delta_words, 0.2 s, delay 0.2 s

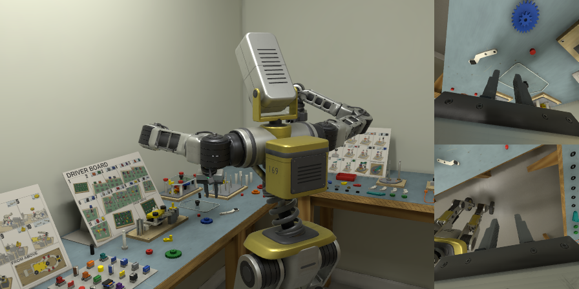R 341 308 1728, 0 100 0, 62 0 78, 33. L -35 534 1649, 5 94 35, -99 0 15, 29. Base. Camera 629, 0 19 98, 100 2 0

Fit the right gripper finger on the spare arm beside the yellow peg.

L right 37 down 11 away 5 tipnear 11 cw 32 tipleft 5 B500500500
